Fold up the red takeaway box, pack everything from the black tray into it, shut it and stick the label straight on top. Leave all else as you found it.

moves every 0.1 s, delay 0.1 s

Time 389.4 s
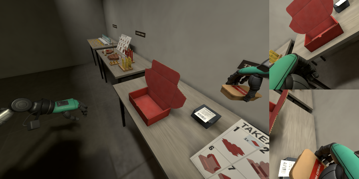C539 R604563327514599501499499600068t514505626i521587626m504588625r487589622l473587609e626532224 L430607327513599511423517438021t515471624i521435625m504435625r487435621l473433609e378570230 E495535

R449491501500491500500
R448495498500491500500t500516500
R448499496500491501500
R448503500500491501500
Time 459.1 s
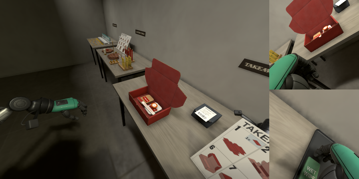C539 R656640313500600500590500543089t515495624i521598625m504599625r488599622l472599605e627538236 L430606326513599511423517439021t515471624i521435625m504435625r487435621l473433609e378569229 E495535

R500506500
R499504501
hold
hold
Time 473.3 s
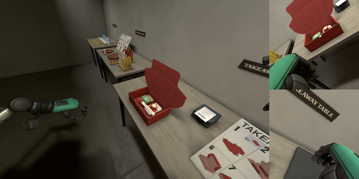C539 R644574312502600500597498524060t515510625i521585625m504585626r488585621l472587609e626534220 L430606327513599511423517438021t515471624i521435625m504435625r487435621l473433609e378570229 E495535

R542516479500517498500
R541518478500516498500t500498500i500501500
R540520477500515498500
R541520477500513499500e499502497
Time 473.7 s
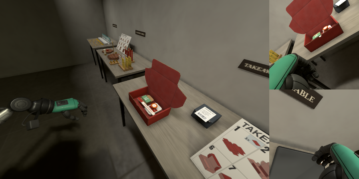C539 R663582302503600500600497499059t515510625i521584625m504584626r488585621l472586609e625533217 L430606327513599511423517439021t515471624i521435625m504435625r487435621l473433609e378570229 E495535

R542519477499512499500
R541520477499512498500
R539520478500511498500
R538522478499508498500
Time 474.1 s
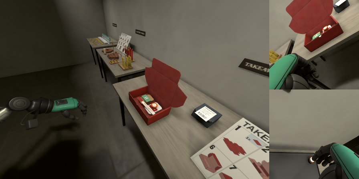C539 R681590292505600498598495481060t515509625i521584625m504584626r488585621l472586609e625533217 L430605326513599511423517439021t515471624i521435625m504435625r487435621l473433609e378569229 E495535

R537524478499506498500
R535525478499505498500
R533526479499503498500
R528525482
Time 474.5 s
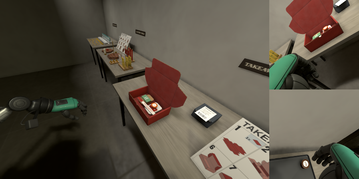C539 R697601282506600496596493472060t515509625i521584625m504584626r488585621l472586609e626534220 L430605326513599511423517439021t515471624i521435625m504435625r487435621l473433609e378569229 E495535

R523523485499499499500
R521522487498499499500
R520522487498499499500
R519524488499499499500
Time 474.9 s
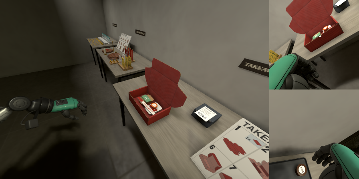C539 R708611275507600494596491472060t515509625i521584625m504584626r488585621l472586609e627535225 L430605326513599511423517439021t515471624i521435625m504435625r487435621l473433609e378569229 E495535

R518526489499499499500
R515528491
R512528493500499499500
R508523497
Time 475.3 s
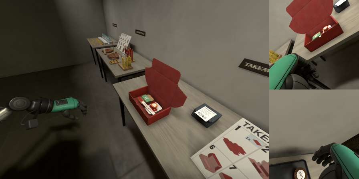C539 R714621270508599492596490474060t515509625i521584625m504584626r488585621l472586609e627538231 L430605326513599511423517439021t515471624i521435625m504435625r487435621l473433609e378569229 E495535

R504515499
R502507500
hold
hold
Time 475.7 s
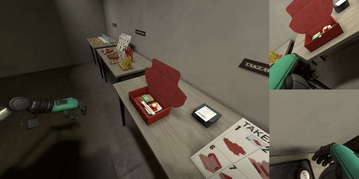C539 R717629269508599493596490474060t515509625i521584625m504584626r488585621l472586609e627541238 L430606326513599511423517439021t515471624i521435625m504435625r487435621l473433609e378569229 E495535

hold
R500504499
R500509499
R500514499
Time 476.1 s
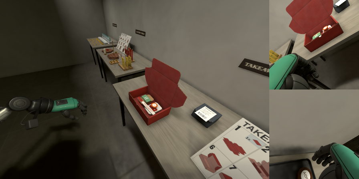C539 R717631269509599493596490474060t515509625i521584625m504584626r488585621l472586609e627541239 L430605326513599511423517439021t515471624i521435625m504435625r487435621l473433609e378569229 E495535

R499517499
R500518498
R500517498
R500514499
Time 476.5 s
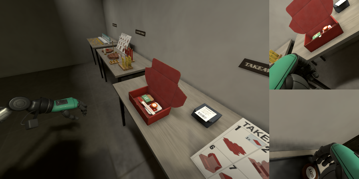C539 R717638268509599493596490474060t515509625i521584625m504584626r488585621l472586609e626545246 L430605326513599511423517439021t515471624i521435625m504435625r487435621l473433609e378569229 E495535

R499510498
R499505499
hold
Rt499500500
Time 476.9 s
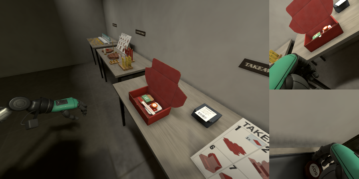C539 R717641268508599493596490474060t516510625i521584625m504584626r488585621l472586609e625547247 L430606326513599511423517439021t515471624i521435625m504435625r487435621l473433609e378569229 E495535

Rt499502500i500498500m500497500r500497500l500496500
Rt499508500i500492500m500491500r500492500l500490500
Rt499511500i500488500m500488500r500488500l500487500
Rt500511500i500488500m500488500r500488500l500494500
Rt500510500i500495500m500494500r500495500l500495500
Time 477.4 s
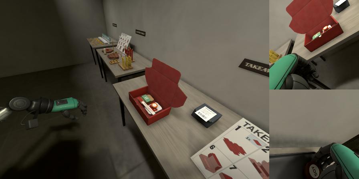C539 R717641268508599493596490474044t515516625i521575626m504574626r488576622l472575609e625547247 L430606326513599511423517439021t515471624i521435625m504435625r487435621l473433609e378569229 E495535

Rt500500499i500499500m500499500r500495500l500496500
Rt501506499i500498499m500499499r500496500l500495500
Rt501511498i500494499m500497499
Rt501515498i500493499m500497499
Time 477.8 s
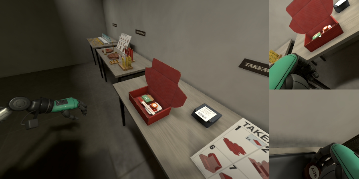C539 R717641268508599493596490474040t515517624i521573625m504572626r488569622l472570609e625547247 L430606326513599511423517439021t515471624i521435625m504435625r487435621l473433609e378569229 E495535

Ri500493499m500497499r500499500
Rt501515497i500491498m500494498r500497500l500497500
hold
Ri499490498
Rm500494499
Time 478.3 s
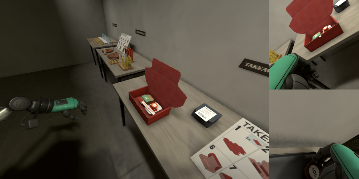C539 R717641268508599493596490474038t515519624i521572625m504571625r488565621l472567609e625547247 L430606326513599511423517439021t515471624i521435625m504435625r487435621l473433609e378569229 E495535

R500496500
R500491500
R500485499
R499481500
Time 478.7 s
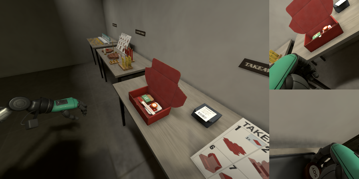C539 R717639268509599492596490474037t515519624i521572625m504571626r488565621l472567609e625545246 L430605326513599511423517439021t515471624i521435625m504435625r487435621l473433609e378569229 E495535

R498479500
R498479500e502487484
R499480500
R500481499
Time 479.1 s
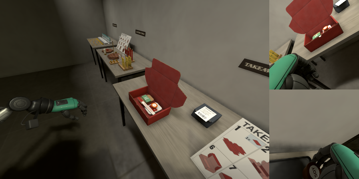C539 R716631268509599493596490474037t515519624i521572625m504571626r488565621l472567609e627541238 L430606327513599511423517439021t515471624i521435625m504435625r487435621l473433609e378570229 E495535

R500485500
R500489500
hold
R500498500
